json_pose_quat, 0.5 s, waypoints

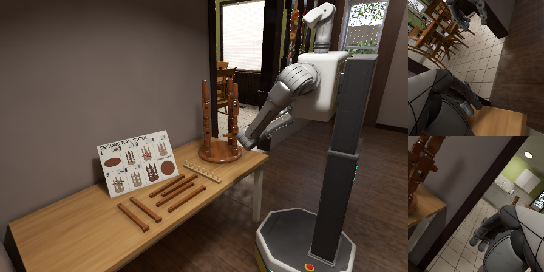R 424 -482 802, 34 -1 -94, 94 -3 34, 44, tips 14 21 134, 25 81 136, 6 81 135, -11 82 131. L 355 -212 776, 14 12 -98, -63 77 1, 44, tips 14 -20 134, 25 -81 135, 7 -81 135, -11 -82 131. Base. Camera -199 1210 1411, 56 -73 -39, -80 -60 -4
{"right": {"position": [0.424, -0.482, 0.802], "rotation": [0.123, 0.707, 0.685, 0.122], "gripper": 0.044, "thumb": [0.014, 0.021, 0.134], "index": [0.025, 0.081, 0.136], "middle": [0.006, 0.081, 0.135], "ring": [-0.011, 0.082, 0.131]}, "left": {"position": [0.355, -0.212, 0.776], "rotation": [0.085, -0.335, 0.938, 0.033], "gripper": 0.044, "thumb": [0.014, -0.020, 0.134], "index": [0.025, -0.081, 0.135], "middle": [0.007, -0.081, 0.135], "ring": [-0.011, -0.082, 0.131]}, "base": [0.000, 0.000, 0.000]}

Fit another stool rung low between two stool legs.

{"right": {"position": [0.424, -0.481, 0.802], "gripper": 0.045, "ring": [-0.012, 0.081, 0.131]}, "left": {"position": [0.366, -0.203, 0.776], "rotation": [0.115, -0.339, 0.933, 0.045], "gripper": 0.045, "thumb": [0.013, -0.020, 0.134], "index": [0.025, -0.081, 0.136], "ring": [-0.011, -0.082, 0.132]}, "base": [0.000, -0.001, 0.000]}
